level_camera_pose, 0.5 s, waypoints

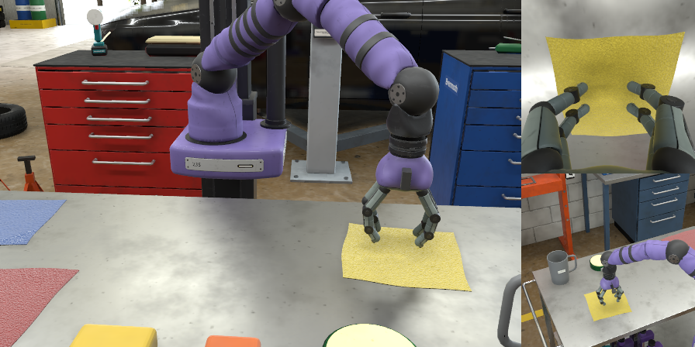R 241 420 792, 0 100 0, 98 0 -21, 55, tips 18 -36 146, 18 35 147, -18 36 146, -18 -37 147. Camera 1305, 0 36 93, 100 0 0
R560605448500600500598500479055t500500500i500500500m500500500r500500500

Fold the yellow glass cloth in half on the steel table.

R563610443500600500598500478056i500501500r500501500
